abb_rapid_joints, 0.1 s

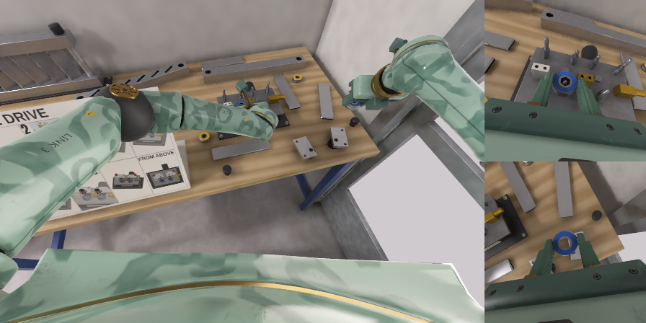R joints 51 50 -44 105 76 -98 -110, 562 -302 174, 50 0 -87, 0 -100 0, 39. L joints 79 -1 -112 67 46 -92 -39, 625 21 89, 83 25 -51, 29 -96 0, 39. Torso joints 352. Base. Camera 128 2 571, 50 2 -87, 3 -100 0
T_ROB_R: MoveAbsJ [51.4,49.7,-43.8,105.3,76.2,-98.2,-110.3], vmax, fine, tool0;
T_ROB_R: g_MoveTo 38.8;
T_ROB_L: MoveAbsJ [78.6,-1.4,-112.2,66.7,46.4,-92.3,-39.3], vmax, fine, tool0;
T_ROB_L: g_MoveTo 38.6;
Set_torso [352.0];
Set_base [0.0,0.0,0.0];

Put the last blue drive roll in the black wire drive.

T_ROB_R: MoveAbsJ [51.3,49.7,-43.8,105.3,76.2,-98.2,-110.3], vmax, fine, tool0;
T_ROB_R: g_MoveTo 29.0;
T_ROB_L: MoveAbsJ [77.7,-2.7,-114.1,64.2,45.6,-90.2,-38.7], vmax, fine, tool0;
T_ROB_L: g_MoveTo 28.7;
Set_base [-0.1,0.0,0.0];
